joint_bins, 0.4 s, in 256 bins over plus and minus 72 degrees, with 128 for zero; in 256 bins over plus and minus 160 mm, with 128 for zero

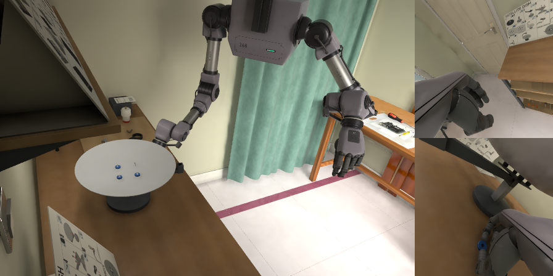R joints -2 -1 78 -9 -40 12, 462 -274 -3, 0 0 -100, 99 -13 0, 7, tips 16 29 108, 22 59 109, 5 43 74, -11 40 66, -27 38 59. L joints -1 43 124 27 -82 33, 462 419 307, 0 0 -100, -98 -20 0, 23, tips 15 -28 124, 22 -66 125, 5 -65 125, -11 -40 66, -27 -38 60. Torso joints 630. Base. Camera 1393 340 857, -80 -32 -50, -42 90 9

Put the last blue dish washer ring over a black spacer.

128 128 128 128 128 128 7 128 129 127 128 127 127 128 128 125 128 128 125 128 128 126 128 128 128 128 128 128 61 128 128 128 128 128 128 128 128 128 128 128 128 128 128 128 128 128 128 128
